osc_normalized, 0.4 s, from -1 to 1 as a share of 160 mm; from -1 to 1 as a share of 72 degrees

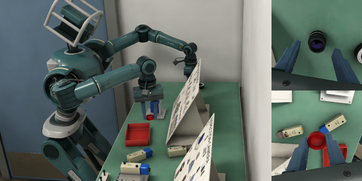R 455 -324 1052, 0 0 -100, -93 -36 0, 31. L 532 368 891, 0 0 -100, 19 98 0, 57. Base. Camera 784 -1622 1740, -26 88 -40, 97 24 -9

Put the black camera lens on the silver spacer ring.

[0.000, 0.000, 0.000, 0.000, 0.000, 0.000, 0.62, 0.002, 0.003, -0.243, 0.000, 0.000, 0.000, -0.04, 0.000, 0.000, 0.000]
